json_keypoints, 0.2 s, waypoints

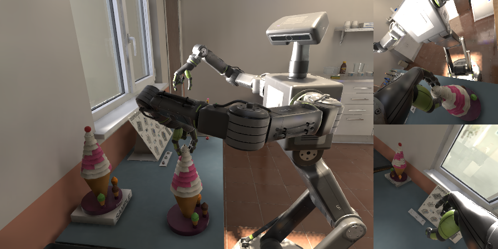R 474 -345 414, 0 18 -98, 100 10 1, 38, tips 16 10 124, 15 83 125, 6 43 74, -10 40 66, -22 39 60. L 454 172 301, 1 0 -100, 81 59 0, 25, tips 14 -27 124, 24 -66 125, 6 -68 125, -10 -43 56, -22 -42 51. Base. Camera 424 848 648, 3 -94 -35, -100 -2 -4
{"right": {"points": [474.8, -366.8, 531.8, 445.5, -347.9, 413.4, 502.9, -342.3, 414.1], "thumb": [15.6, 10.3, 124.3], "index": [15.0, 82.6, 125.3], "middle": [6.5, 43.4, 73.8], "ring": [-10.0, 39.9, 65.8], "little": [-21.6, 39.2, 59.6]}, "left": {"points": [453.7, 172.2, 421.3, 472.6, 185.1, 301.3, 436.0, 158.3, 301.3], "thumb": [14.2, -26.8, 124.0], "index": [23.8, -66.5, 124.9], "middle": [6.0, -67.6, 125.1], "ring": [-9.9, -43.1, 55.7], "little": [-21.7, -41.8, 51.2]}, "base": [0.0, 0.0, 0.000]}

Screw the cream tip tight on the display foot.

{"right": {"points": [474.3, -366.5, 532.4, 444.8, -347.6, 414.0, 502.6, -342.0, 414.8], "thumb": [15.6, 10.4, 124.3], "middle": [6.5, 43.7, 73.5], "ring": [-10.0, 39.8, 65.3], "little": [-21.2, 39.4, 59.1]}, "left": {"points": [453.7, 171.2, 421.8, 466.4, 179.6, 301.8, 441.6, 162.1, 301.8], "thumb": [13.2, -41.0, 120.1], "index": [22.7, -60.9, 123.6], "middle": [5.9, -60.8, 122.8], "ring": [-10.0, -42.9, 55.6], "little": [-21.1, -41.0, 52.0]}, "base": [0.0, -0.1, -0.001]}
